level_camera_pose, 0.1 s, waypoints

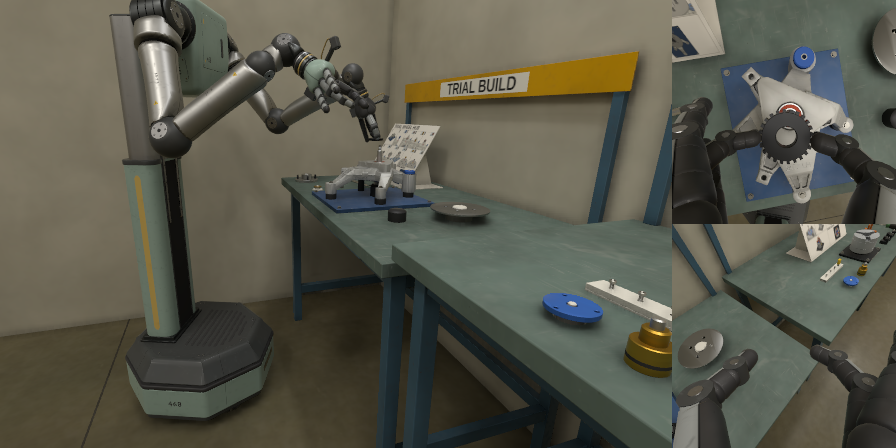R 46 -25 931, 74 54 -40, -48 1 -88, 54, tips 0 -37 145, 23 102 129, 0 35 146, -23 102 130. L 147 83 1421, 39 92 3, 7 1 -100, 46, tips 0 35 131, 23 -78 145, 0 -29 130, -23 -84 143. Base. Camera 1088, 0 28 96, 100 -1 0
R511494483574554460452501412054t500500500i500500500m500500500r500500500 L537521605539592503507501400046t500500500i500500500m500500500r500500500 B500500500

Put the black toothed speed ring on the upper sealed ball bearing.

R511494483574555460452500412054i500499501r500500501 L539522604539592504507501400031t500487496m500519490r500495497
